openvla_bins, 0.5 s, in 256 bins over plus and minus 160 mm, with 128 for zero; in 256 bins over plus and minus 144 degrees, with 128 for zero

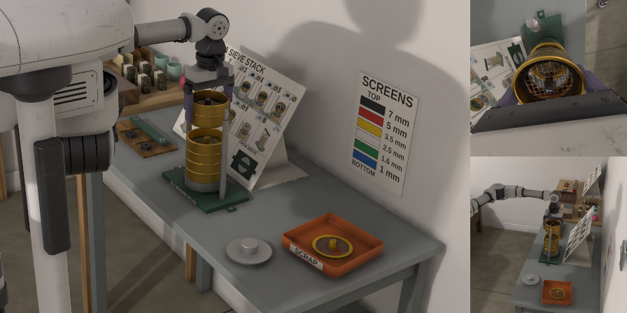R -67 -110 1821, -6 89 46, -82 22 -53, 100. Base. Camera 959, 5 -89 -46

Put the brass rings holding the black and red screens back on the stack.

127 149 139 128 128 128 205 128 128 128
